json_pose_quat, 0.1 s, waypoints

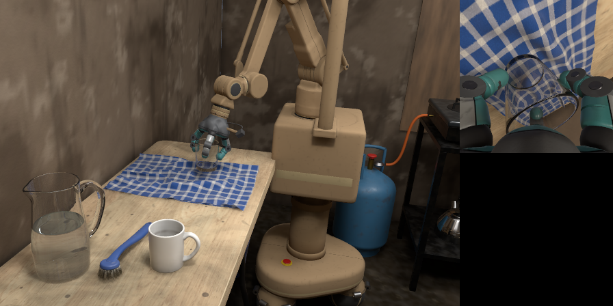R 347 427 98, 22 30 -93, 75 56 36, 73, tips 0 -50 119, 38 22 119, -40 23 119. Camera -14 1713 592, 20 -91 -35, -97 -23 4
{"arm": {"position": [0.347, 0.427, 0.098], "rotation": [0.035, 0.431, 0.883, 0.184], "gripper": 0.073, "thumb": [0.000, -0.050, 0.119], "index": [0.038, 0.022, 0.119], "middle": [-0.040, 0.023, 0.119]}}

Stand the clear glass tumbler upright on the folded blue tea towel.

{"arm": {"position": [0.351, 0.418, 0.069], "rotation": [0.039, 0.434, 0.882, 0.179], "gripper": 0.058, "thumb": [0.000, -0.045, 0.119], "index": [0.030, 0.018, 0.117], "middle": [-0.032, 0.018, 0.117]}}
